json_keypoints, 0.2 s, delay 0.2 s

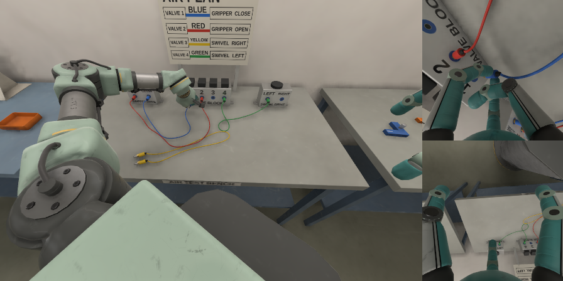R 363 -121 385, 0 0 -100, 0 100 0, 142, tips 0 -82 147, 71 41 147, -71 41 147. L 553 528 56, 48 29 -83, -70 -44 -56, 19, tips 0 -28 101, 11 -2 142, -13 -3 143. Base. Head 36 49. Camera 87 48 541, 52 39 -76, 59 -80 0
{"right": {"points": [363.8, -120.6, 504.9, 363.2, -201.6, 384.9, 363.7, -39.5, 385.0], "thumb": [0.0, -81.8, 146.7], "index": [70.7, 40.8, 146.7], "middle": [-70.7, 40.8, 146.7]}, "left": {"points": [496.0, 493.0, 155.9, 539.7, 519.2, 45.5, 567.1, 536.4, 67.3], "thumb": [0.0, -28.1, 100.7], "index": [10.7, -1.6, 141.8], "middle": [-13.2, -3.0, 143.5]}, "base": [0.0, 0.0, 0.000], "head": [0.637, 0.860]}

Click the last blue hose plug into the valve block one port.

{"right": {"points": [363.7, -120.4, 504.9, 363.2, -201.5, 384.9, 363.6, -39.4, 384.9], "index": [70.7, 40.7, 146.8], "middle": [-70.7, 40.7, 146.8]}, "left": {"points": [504.1, 498.1, 159.1, 551.2, 529.8, 52.6, 567.9, 541.0, 66.2], "index": [-6.1, 1.0, 132.3], "middle": [4.2, 0.3, 133.7]}, "base": [0.0, 0.1, 0.000]}
